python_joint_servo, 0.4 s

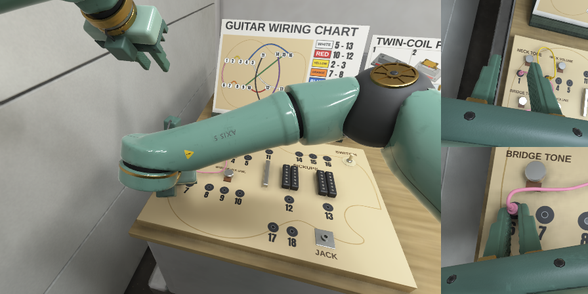R joints 111 -4 -106 94 -145 92 -107, 525 91 41, 57 3 -82, 6 -100 0, 10. L joints 123 32 -87 93 107 -90 73, 631 112 265, 61 -18 -77, -28 -96 0, 32. Torso joints 250. Base. Head -2 40. Camera 189 -3 414, 77 -3 -64, -4 -100 0
right.servo_j([1.937, -0.062, -1.849, 1.636, -2.524, 1.605, -1.860])
right.gripper.move(0.010)
left.servo_j([2.141, 0.566, -1.515, 1.617, 1.863, -1.571, 1.278])
left.gripper.move(0.032)
torso.move(0.250)
base.move(0.000, 0.000, 0.000)
head.move(-0.037, 0.698)

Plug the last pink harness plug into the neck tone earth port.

right.servo_j([1.935, -0.063, -1.850, 1.635, -2.525, 1.604, -1.860])
right.gripper.move(0.022)
left.servo_j([2.140, 0.566, -1.515, 1.617, 1.862, -1.570, 1.277])
